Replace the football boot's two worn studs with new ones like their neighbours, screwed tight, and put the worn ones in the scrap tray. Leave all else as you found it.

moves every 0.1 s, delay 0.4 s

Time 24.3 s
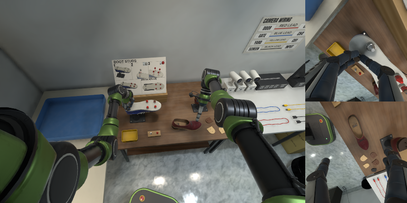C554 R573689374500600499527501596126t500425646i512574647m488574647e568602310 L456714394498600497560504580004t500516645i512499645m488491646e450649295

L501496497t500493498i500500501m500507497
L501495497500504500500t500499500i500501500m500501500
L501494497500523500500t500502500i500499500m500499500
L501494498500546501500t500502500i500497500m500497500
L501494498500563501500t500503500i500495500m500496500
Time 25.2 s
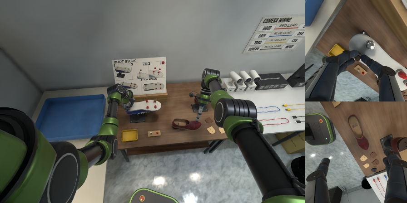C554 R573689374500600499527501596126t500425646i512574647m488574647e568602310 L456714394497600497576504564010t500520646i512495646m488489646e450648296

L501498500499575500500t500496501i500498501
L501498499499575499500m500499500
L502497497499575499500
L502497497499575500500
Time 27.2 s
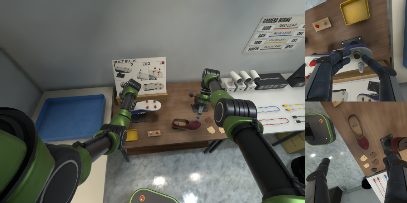C554 R572689374500600499527501596126t500425646i512574647m488574647e568602310 L457713395506600498404507526025t500522646i512480647m488479647e459643306

L499500500503529500500
hold
hold
hold
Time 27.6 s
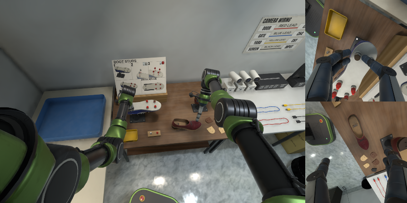C554 R573689374500600499527501596126t500425646i512574647m488574647e568602310 L457714394501600496463505593025t500522646i512480647m488479647e456649295

hold
L500499498500501500500t500494500i500505500m500505500
hold
Lt500494500i500505500m500505500
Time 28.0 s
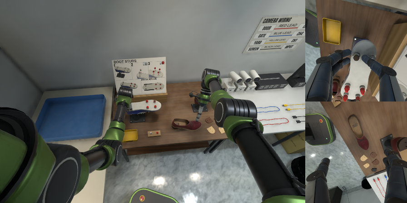C554 R573689374500600499527501596126t500425646i512574647m488574647e568601310 L457714395501600498478502598025t500522646i512480647m488479647e454651292

L501499499500501500500i500505500m500505500
Lt500499499i500505500m500505500
L502500498i500505500m500505500
Li500505500m500506500
Li500505500m500506500
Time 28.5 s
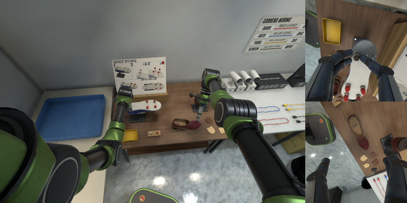C554 R573689374500600499527501596126t500425646i512574647m488574647e568601310 L457714394501600498479502598016t500517646i512484647m488483647e454651292

Li500505500m500506500
L500500499500497500500t500498499i500502499m500502499
L500500499500479500500t500492497i500504497m500505497
L500500499500458499500t500487495i500507496m500508496
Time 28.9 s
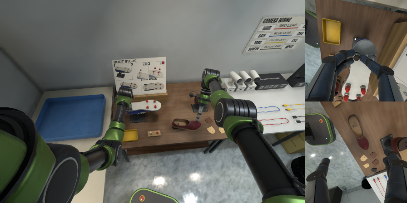C554 R573689374500600499527501596126t500425646i512574647m488574647e568602310 L457714394501600498480503598011t500517646i512489647m488488647e454651292

L500500499499440499500t500486495i500508497m500509496
L500499500499431499500
L501499500499426499500
L501499500499425499500t500488495
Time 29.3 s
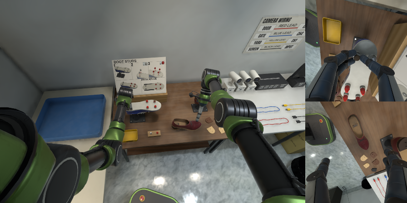C554 R573689374500600499527501596126t500425646i512574647m488574647e568602310 L457714394501600497474503597008t500517645i512493646m488492647e455650292

L500499500499424499500
L500499500499424499500
L500499500499424499500
L500499499499425500500
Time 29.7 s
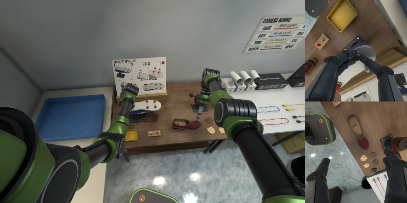C554 R573689374500600499527501596126t500425646i512574647m488574647e568602310 L457714394505600497424505565005t500515645i512494646m488493646e458646300

L500499499499425500500
L500498500498424500500
L500498500498424500500
L500498499499424500500
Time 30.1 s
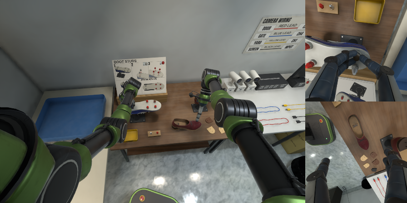C554 R573689374500600500527500596126t500425646i512574647m488574647e568602311 L457714395508600502401508486004t500515644i512494646m488493646e459637314

L500498499499424500500
L500498498500424499500
L499498498500424499500
L499498498500424498500
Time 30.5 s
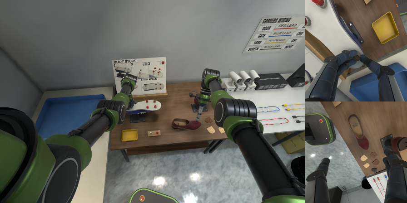C554 R573689374500600500527500596126t500425646i512574647m488574647e568602311 L457715396503600507454508412004t500516644i512495645m488495645e457623328

L500499498500424498500
L500499498501424498500
L500499498501424498500
L499499498500424497500
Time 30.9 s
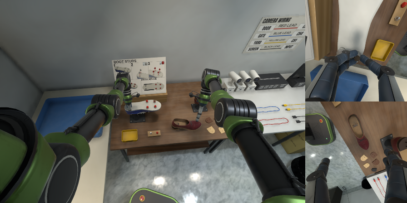C554 R573689374500600499527501596126t500425646i512574647m488574647e568601311 L457714395496600507536508407004t500516644i512495645m488495645e452623328

L499499499501424496500
L499500499501424496500t500488496i500507497m500507497
L500499498502424496500
L500499498503426497500
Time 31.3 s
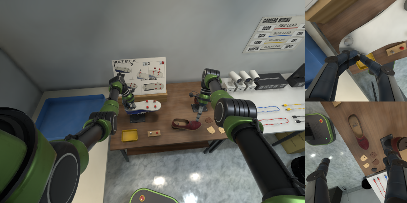C554 R572689374500600499527501596126t500425646i512574647m488574647e568601310 L456714395492600502593508465004t500516644i512495646m488495646e448636315

L500499499503443498500
hold
L500499499502485499500
hold
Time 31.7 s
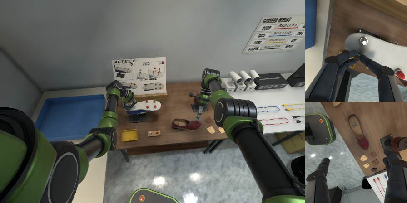C554 R572689374500600499527501596126t500425646i512574647m488574647e568601310 L456714395495600497593506537004t500516644i512495646m488495646e448645302

hold
hold
hold
L500498499t500493498i500504498m500504498
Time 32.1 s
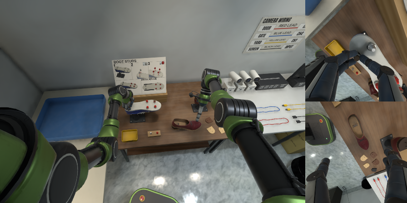C554 R572689374500600499527501596126t500425646i512574647m488574647e568602310 L457714395499600497556503583004t500516645i512495646m488494646e450649295

L500497499500504500500t500499500i500501500m500501500
L500496499500524501500t500501500i500499500m500499500
L499495499499546501500t500502500i500498500m500498500
L500495500499563502500t500503500i500497500m500496500
L501494501499571502500t500505500i500491500m500490500
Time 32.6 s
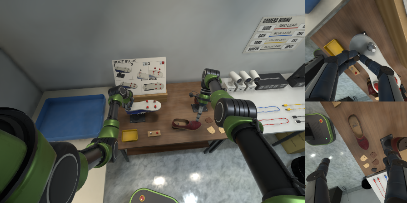C554 R572689374500600499527501596126t500425646i512574647m488574647e568602310 L457714394499600498554502584005t500516645i512494646m488494646e450650294

L502494501500575501500t500507499i500488500m500486500
L502495500500576501500t500507499
L502496499500576500500t500502500m500494500
L502497498499575500500t500497501
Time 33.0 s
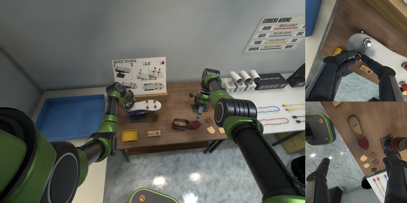C554 R573689374500600499527501596126t500425646i512574647m488574647e568602310 L456714394496600497582505557011t500519645i512492646m488492646e449647299

L502497498499575500500t500495501
L502497498499575500500i500499500
L502497497499575500500
L502497497499575500500
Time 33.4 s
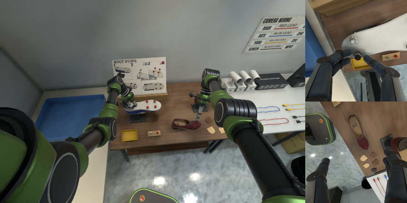C554 R573689374500600499527501596126t500425646i512574647m488574647e568602310 L456713395493600503597508476029t500526645i512481646m488479646e448638312

L503498497499575500500i500498501
L502498497499575501500i500498501
L502497496499575501500
L502497496500575501500m500498501
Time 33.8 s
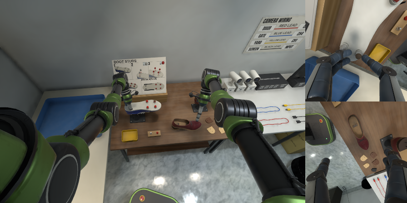C554 R573689374500600499527500596126t500425646i512574647m488574647e568602310 L456713395497600508537508408024t500522646i512482646m488479646e451627324

L502498496500576501500m500496502
L501498496500575501500m500499501
L500498496500575502500
L500499496501575503500
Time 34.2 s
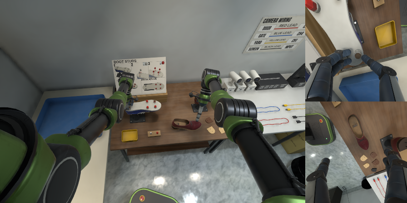C554 R573689374500600499527501596126t500425646i512574647m488574647e568601310 L457713395504600507456508411024t500522646i512479647m488481645e456624326

L500499497501575503500
L500500497502575504500
L500500498502575504500
L500501498503575503500
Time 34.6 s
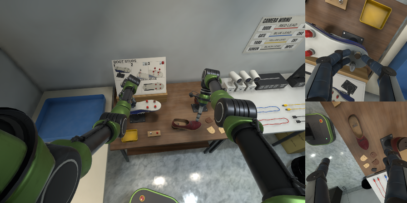C554 R572689374500600499527501596126t500425646i512574647m488574647e568602310 L457712395508600502404508474025t500522646i512479647m488479647e459635316

L499502499503574501500
L499502499503570500500
L498501500503552500500
L499499501
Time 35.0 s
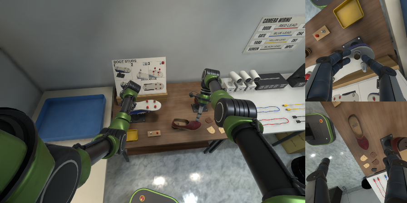C554 R573689374500600499527501596126t500425646i512574647m488574647e568602310 L457713394505600497411506546025t500522646i512479647m488479647e458645302

hold
hold
hold
hold
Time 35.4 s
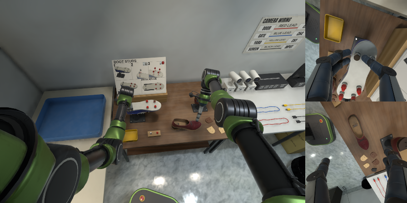C554 R573689374500600499527501596126t500425646i512574647m488574647e568602310 L457714395501600496473504596025t500522646i512479647m488479647e455650293

L500501498500502500500t500494500i500505500m500505500
L500502498500504500500
L500502497500505500500t500494500i500505500m500505500
L500500498500506500500t500494500i500505500m500505500
Lt500499500i500505500m500505500
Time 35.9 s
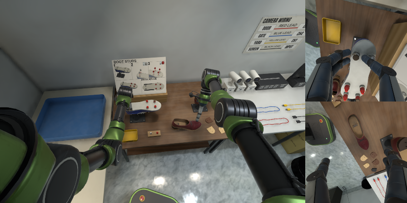C554 R573689374500600499527501596126t500425646i512574647m488574647e568601310 L457714395501600498479503598025t500521646i512479647m488479647e454650292

Li500505500m500505500
Lt500500499i500505500m500506500
L501500498500497500500i500505500m500503500
L501500498500479500500i500506500m500500499
